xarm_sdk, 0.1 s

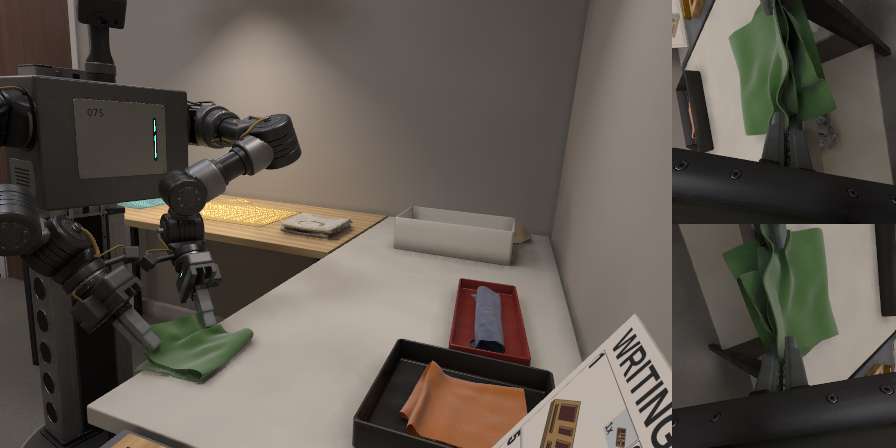R 516 -203 806, 60 34 -73, 73 16 67, 4. L 516 -84 798, 69 -26 -67, -63 23 -74, 3. Base. Camera 1117 -581 1161, -55 81 -22, 82 57 5
right.set_servo_cartesian([516.2, -202.9, 805.6, 137.4, -9.0, 110.3])
right.set_gripper_position(33)
left.set_servo_cartesian([515.7, -83.7, 798.1, -132.1, -0.3, -110.6])
left.set_gripper_position(21)
base.move(0.0, 0.0, 0.0)

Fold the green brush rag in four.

right.set_servo_cartesian([523.2, -204.0, 805.4, 137.4, -9.0, 110.2])
right.set_gripper_position(0)
left.set_servo_cartesian([516.3, -83.8, 791.9, -132.9, -0.1, -110.6])
left.set_gripper_position(22)
